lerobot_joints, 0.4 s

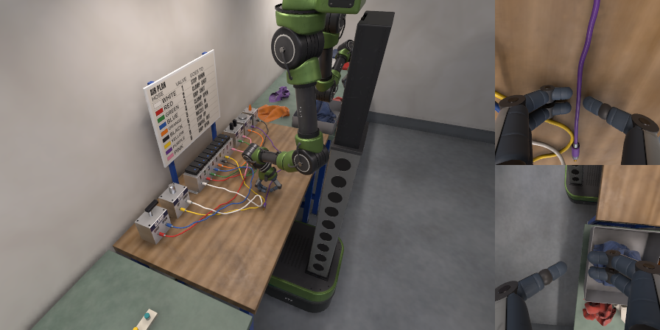R joints 97 10 109 -43 -108 -128, -47 -616 277, -3 17 -99, 98 18 0, 27, tips 0 -22 129, 12 21 131, -12 21 130. L joints -24 -21 92 22 -107 32, 195 122 -1, -3 -1 -100, -99 -15 3, 14, tips 0 16 129, 12 -15 130, -12 -15 130. Torso joints 807. Base. Camera -152 1073 969, 34 -71 -62, -91 -41 -3
{"right_j1.pos": 96.8, "right_j2.pos": 10.0, "right_j3.pos": 108.6, "right_j4.pos": -43.3, "right_j5.pos": -107.6, "right_j6.pos": -128.4, "right_grip.pos": 21, "right_thumb_x.pos": 0.0, "right_thumb_y.pos": -22.2, "right_thumb_z.pos": 129.4, "right_index_x.pos": 11.5, "right_index_y.pos": 21.4, "right_index_z.pos": 130.9, "right_middle_x.pos": -11.5, "right_middle_y.pos": 21.3, "right_middle_z.pos": 130.3, "left_j1.pos": -23.9, "left_j2.pos": -21.2, "left_j3.pos": 92.3, "left_j4.pos": 22.2, "left_j5.pos": -107.0, "left_j6.pos": 32.2, "left_grip.pos": 11, "left_thumb_x.pos": 0.0, "left_thumb_y.pos": 15.8, "left_thumb_z.pos": 128.6, "left_index_x.pos": 11.5, "left_index_y.pos": -14.9, "left_index_z.pos": 130.2, "left_middle_x.pos": -11.5, "left_middle_y.pos": -15.0, "left_middle_z.pos": 130.2, "t1.pos": 807.4, "forward.pos": 0.0, "left.pos": 0.0, "turn_left.pos": 0.0}

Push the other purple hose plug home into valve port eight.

{"right_j1.pos": 96.8, "right_j2.pos": 10.1, "right_j3.pos": 108.7, "right_j4.pos": -43.3, "right_j5.pos": -107.7, "right_j6.pos": -128.4, "right_grip.pos": 22, "right_thumb_x.pos": 0.0, "right_thumb_y.pos": -22.4, "right_thumb_z.pos": 129.1, "right_index_x.pos": 11.5, "right_index_y.pos": 21.3, "right_index_z.pos": 131.0, "right_middle_x.pos": -11.5, "right_middle_y.pos": 21.6, "right_middle_z.pos": 130.4, "left_j1.pos": -23.9, "left_j2.pos": -21.1, "left_j3.pos": 91.7, "left_j4.pos": 22.1, "left_j5.pos": -106.5, "left_j6.pos": 32.0, "left_grip.pos": 2, "left_thumb_x.pos": 0.0, "left_thumb_y.pos": 9.4, "left_thumb_z.pos": 129.4, "left_index_x.pos": 11.5, "left_index_y.pos": -8.7, "left_index_z.pos": 130.1, "left_middle_x.pos": -11.5, "left_middle_y.pos": -8.1, "left_middle_z.pos": 130.1, "t1.pos": 807.0, "forward.pos": 0.0, "left.pos": 0.0, "turn_left.pos": 0.0}
